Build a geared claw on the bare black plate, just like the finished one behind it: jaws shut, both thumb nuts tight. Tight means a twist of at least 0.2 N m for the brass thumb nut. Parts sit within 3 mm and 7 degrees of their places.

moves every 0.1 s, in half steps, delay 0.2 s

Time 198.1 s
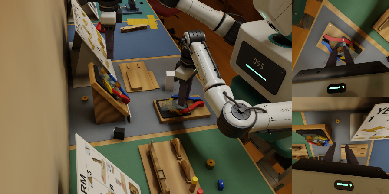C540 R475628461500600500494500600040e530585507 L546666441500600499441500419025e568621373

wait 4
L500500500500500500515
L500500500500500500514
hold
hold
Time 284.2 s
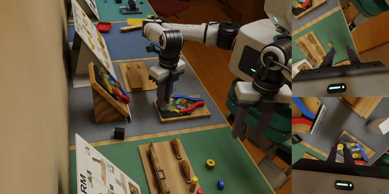C540 R526665436499600500578500562023e515622506 L581640374501600500600499495050e628591319

R500500500500572500500
R500500500500578500500
R500500500500578500500
R499500498500578500500
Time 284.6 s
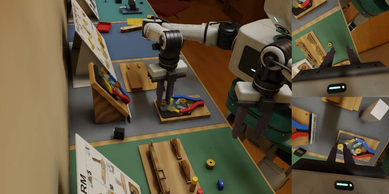C540 R527665436500600500596500527023e515622506 L581640374501600500600499495050e628591319

R499500498500578500500
R500500500500580500500
R500500500500580500500
R500500500500578500500
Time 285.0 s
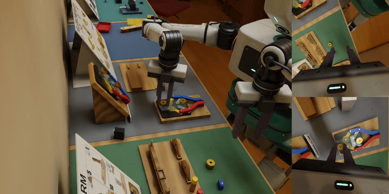C540 R527665437500600501595500468023e515621506 L581640374501600500600499495050e628591319

R500500500500578500500
R499500498500578500500
R499500498500580500500
R500500500498580501500
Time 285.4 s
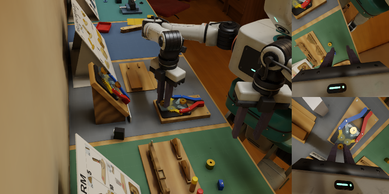C540 R527665437500600501561500420023e515621506 L581640374501600500600499495050e628591319

R500500500498578501500
R500500500500578500500
R500500500500578500500
R500500500500578500500
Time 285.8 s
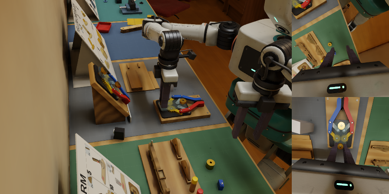C540 R527665436500600500505500400023e515621507 L581640374501600500600499495050e628591319

R500500500500578500500
R500500500500580500500
R500500500500580500500
R500500500500560500500
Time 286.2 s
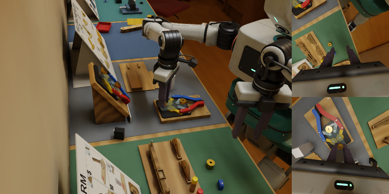C540 R527665436500600500448500415023e515621507 L581640374501600500600499495050e628591319

R500500500500528500500
hold
hold
R500500500500500500515
